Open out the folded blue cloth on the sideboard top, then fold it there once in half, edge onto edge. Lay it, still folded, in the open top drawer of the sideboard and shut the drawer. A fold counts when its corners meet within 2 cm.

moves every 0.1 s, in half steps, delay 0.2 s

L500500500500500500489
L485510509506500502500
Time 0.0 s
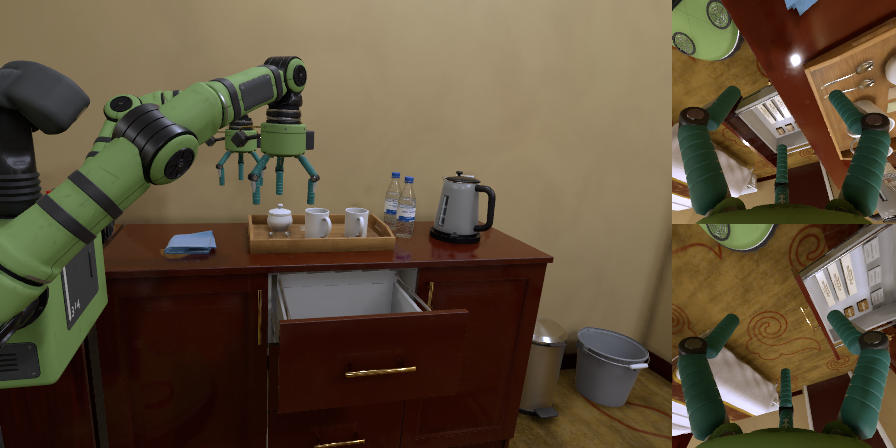C515 R478545451500600500478500598102e441516399 L439554540500600500478500598102e374513521

L464526524514500504471
L432546545526500506500
L403562562534500507475
L385574574542500509500e390540515
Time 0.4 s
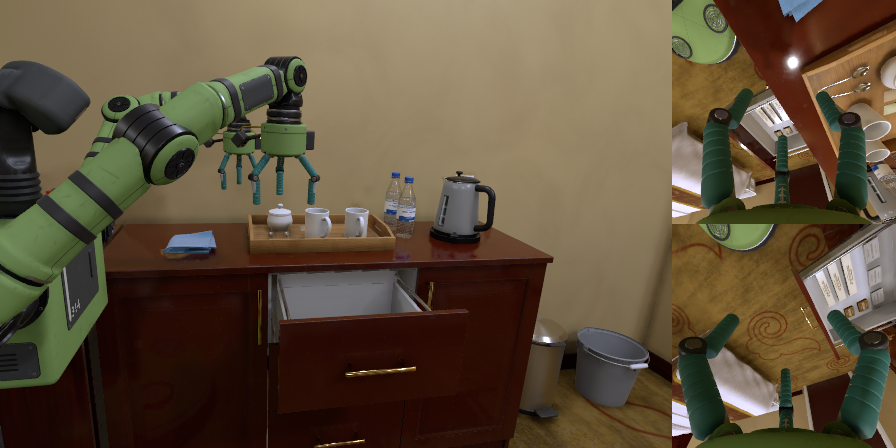C515 R479545451500600500478500598102e441516399 L437556542499600504478496597073e372513521

L378580580544500509478e386544509
L384578576544500509500
L392570568541500511490
L410558556535500510500
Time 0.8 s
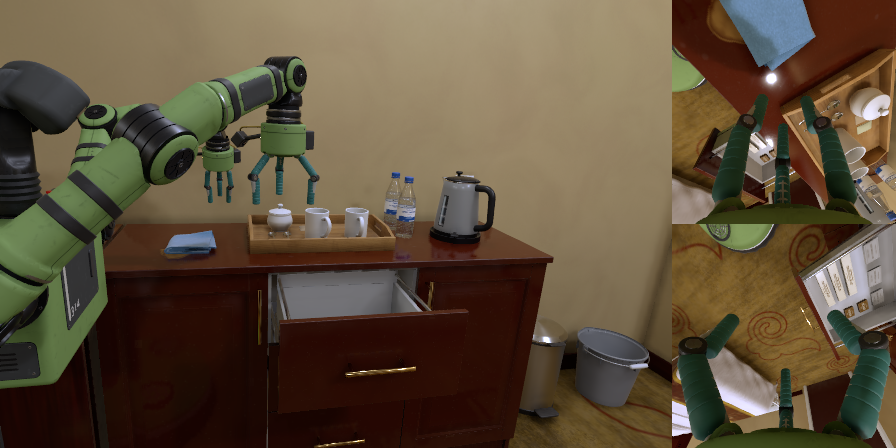C515 R478545451500600500478500598102e441516399 L419568554495596526478473594041e356519524

L428544544527500507500
L453528530517500505500
hold
L491506507
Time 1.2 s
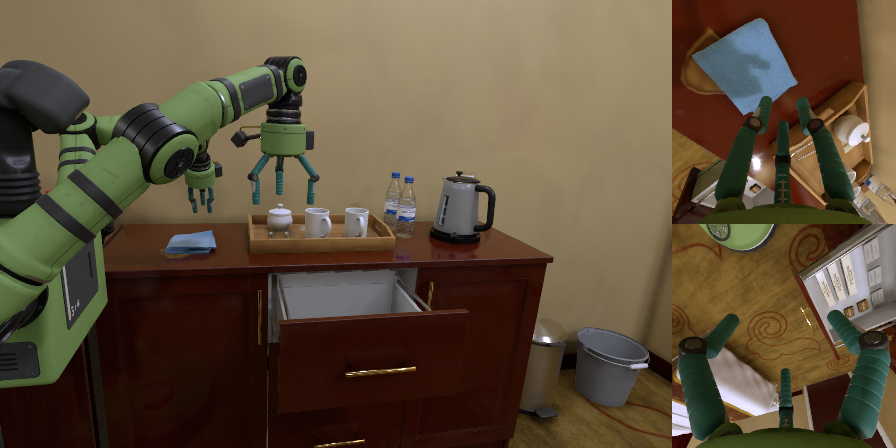C515 R478545451500600500478500598102e441516399 L404577563491590544480456587034e343524522

hold
hold
hold
L500516500
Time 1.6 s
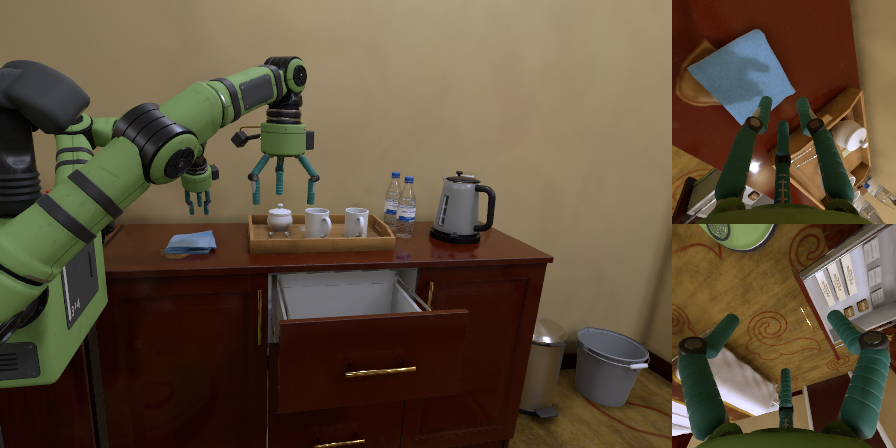C515 R478545451500600500478500598102e441516399 L402579564490588546481453586034e340524521

L499536502
L499562502
L499578502
L500588500
L501588498
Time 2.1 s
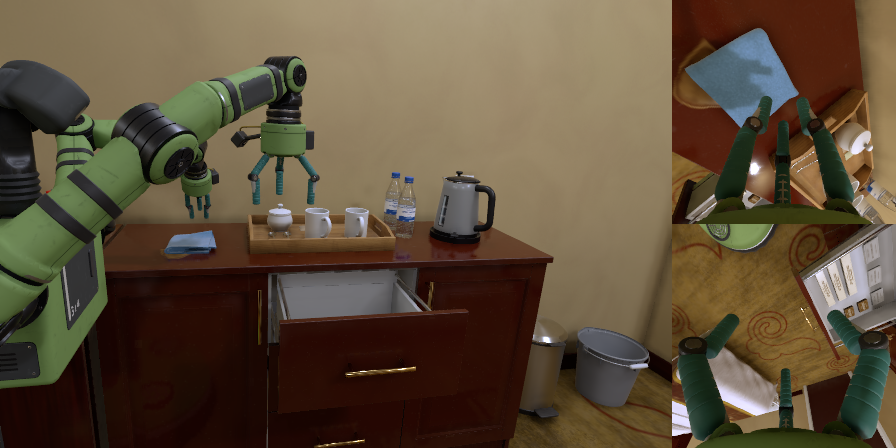C515 R478545451500600500478500598102e441516399 L402583564490588546481453586034e340525522

L500574500
L500554500
L500534500
L501522498
